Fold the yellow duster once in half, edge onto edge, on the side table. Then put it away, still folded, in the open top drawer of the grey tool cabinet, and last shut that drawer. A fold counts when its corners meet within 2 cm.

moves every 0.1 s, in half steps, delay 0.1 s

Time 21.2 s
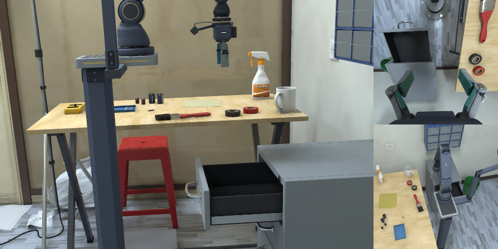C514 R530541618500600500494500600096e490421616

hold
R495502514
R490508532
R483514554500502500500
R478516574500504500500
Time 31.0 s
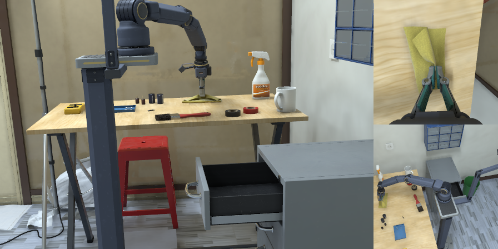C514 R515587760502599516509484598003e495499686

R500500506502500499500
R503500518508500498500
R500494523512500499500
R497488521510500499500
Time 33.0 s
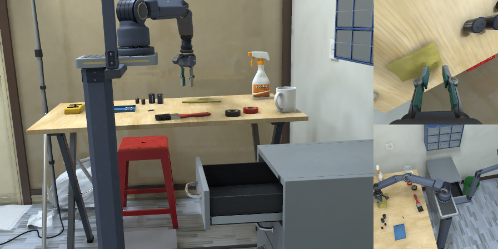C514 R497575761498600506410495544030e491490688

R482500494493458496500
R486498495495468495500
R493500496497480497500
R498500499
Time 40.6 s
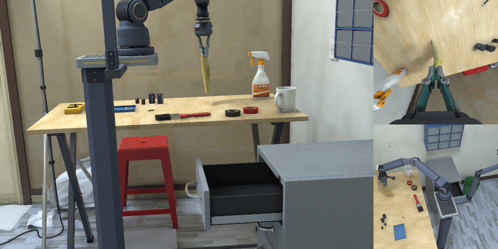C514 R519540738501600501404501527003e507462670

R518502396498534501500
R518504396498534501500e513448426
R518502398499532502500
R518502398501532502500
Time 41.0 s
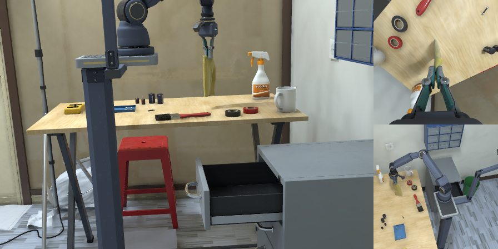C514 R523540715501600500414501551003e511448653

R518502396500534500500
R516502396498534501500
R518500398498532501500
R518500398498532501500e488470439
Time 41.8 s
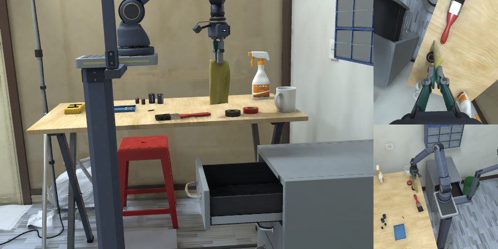C514 R530541669501600500449500586003e506431625

R514510397498528501500
R514516399498526501500
R514522399498524501500
R513526399500520500500
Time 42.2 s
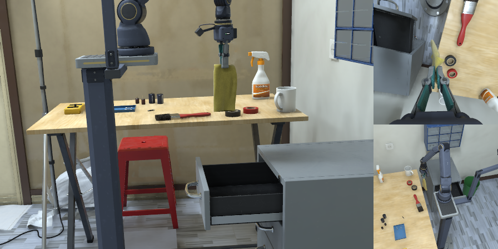C514 R534544646500600500469500595003e502428614

R509532402500516500500e506510453
R508538405498514501500e513516455
R508542405498512501500e516518459
R508542407499510498500e516522459
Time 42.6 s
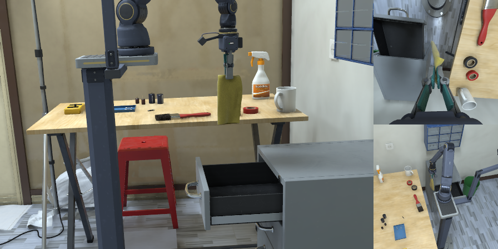C514 R536551625500600500480500598003e504430604

R506544407499510498500e517526454
R506544405498510499500
R506544405498508501500
R506544407498508501500
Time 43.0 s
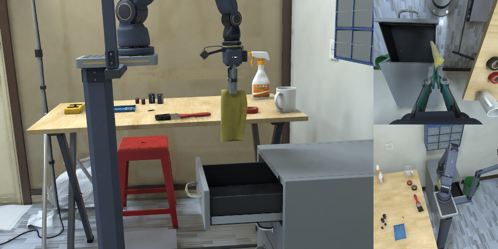C514 R537561604500600500488500599003e507436593

R507544409499508498500
R506542415499506498500
R506540422498506501500
R507538426
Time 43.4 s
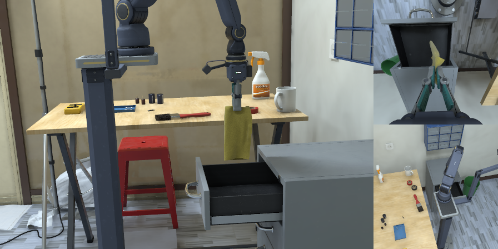C514 R538571584500600500493500600003e509444580

R505540426
R504540429499500498500
R506540428
R506540428e484548448
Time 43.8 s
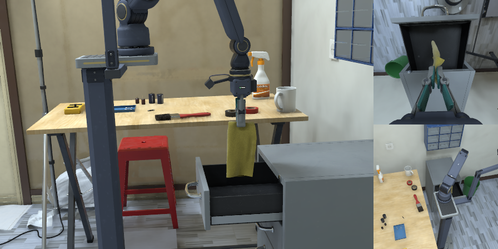C514 R539580568500600500494500600003e509454569

R504540431e482550449
R506540430e485550459
R505538432e492546471
R504530445e500536484
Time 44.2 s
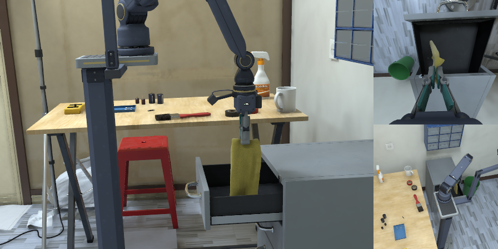C514 R540590552500600500494500600003e505466557

R504522460e504524493
R502512477
hold
hold
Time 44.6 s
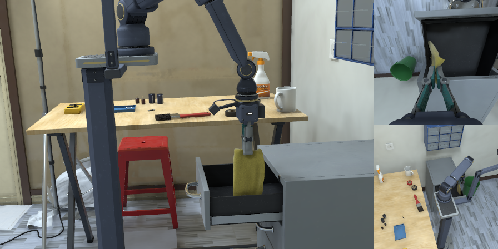C514 R541594545501600500494500600003e504472555

hold
hold
hold
hold
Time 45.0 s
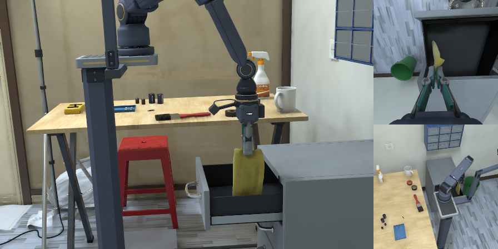C514 R541594545501600500494500600003e505472555

hold
hold
hold
hold
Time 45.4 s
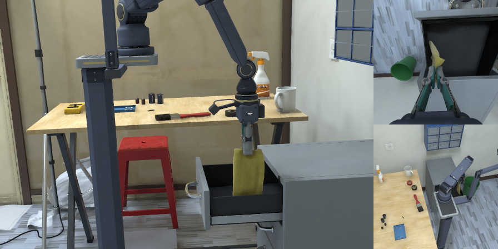C514 R541593545501600500494500600003e505472555

hold
hold
hold
hold
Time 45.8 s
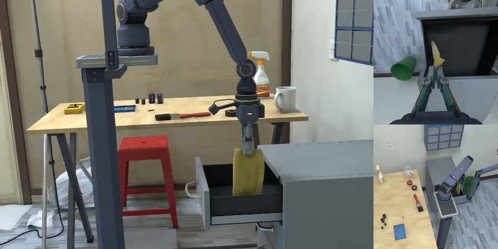C514 R541593545501600500494500600003e505472555

hold
hold
hold
hold
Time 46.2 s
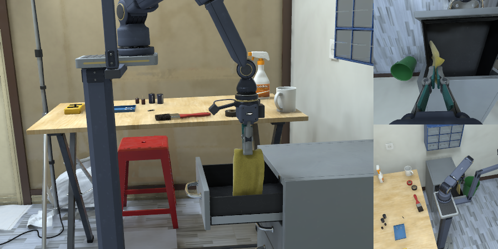C514 R541593545501600500494500600003e505472555

hold
hold
hold
R498520509
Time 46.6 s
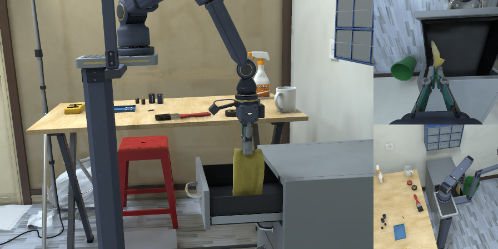C514 R541593545501600500494500600003e505472555

R499538519
R499544529
R498542538
R497540542
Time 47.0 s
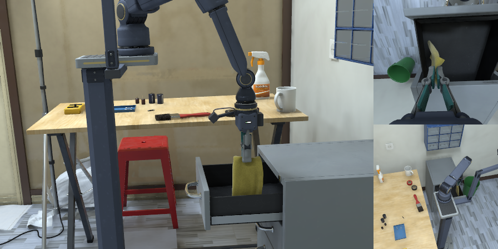C514 R540601550501600500494500600003e508476556

R497540544
R499540544
R497540544
R497540544
